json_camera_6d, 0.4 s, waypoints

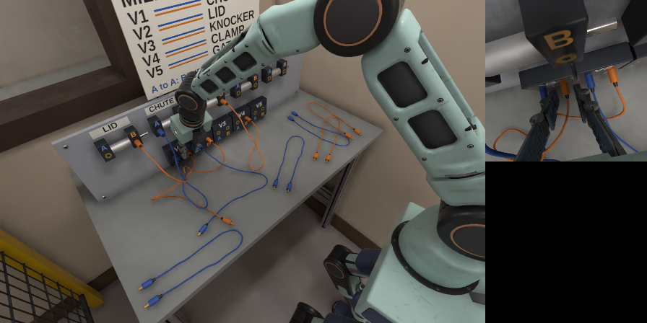R -173 -38 789, -23 42 88, 76 -48 43, 30. Camera 1420, -4 -69 -72
{"arm": {"position": [-0.173, -0.038, 0.789], "rotation": [-0.604, -0.769, 0.208, 0.763, -0.483, 0.430], "gripper": 0.030}}

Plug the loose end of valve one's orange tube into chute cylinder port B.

{"arm": {"position": [-0.137, -0.064, 0.692], "rotation": [-0.453, -0.846, 0.280, 0.878, -0.369, 0.305], "gripper": 0.030}}
